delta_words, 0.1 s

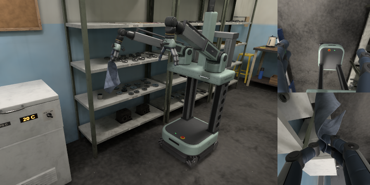R -222 361 1579, -35 93 -15, 52 5 -85, 0, tips 0 -6 146, 12 4 148, -12 4 147. L 199 278 1220, 0 100 0, -64 0 77, 126, tips 0 75 145, 12 -74 147, -12 -74 147. Camera 1442, 1 38 92, 100 -2 0

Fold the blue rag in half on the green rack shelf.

Rt500514493i500486494m500490495 L right 0
